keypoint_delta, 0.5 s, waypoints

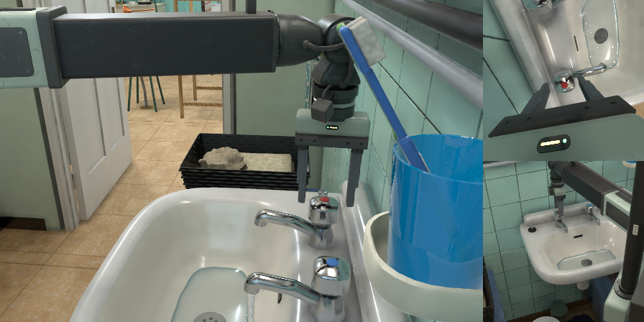R 141 353 657, 0 100 0, -98 0 18, 68. Camera 508, 0 40 92, 100 0 0

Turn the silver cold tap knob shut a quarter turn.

R500484500500499500500499500
